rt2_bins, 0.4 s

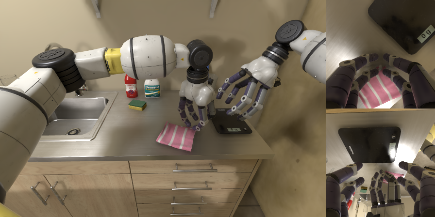R 841 -34 1036, -18 44 -88, -93 -37 0, 120, tips 30 -72 235, 29 73 235, -29 72 235, -29 -72 235. L 775 106 947, 14 -6 -99, -44 -90 -1, 13, tips 29 19 234, 29 -19 234, -29 -19 235, -29 19 235. Camera 154 33 1407, 79 31 -54, 37 -93 0

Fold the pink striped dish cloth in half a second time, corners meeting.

0 128 128 128 128 128 128 103 128 128 128 128 128 128 128 128 128 128 128 128 128 128 121 128 128 128 239 128 128 128 128 128 128 128 128 128 128 128 128
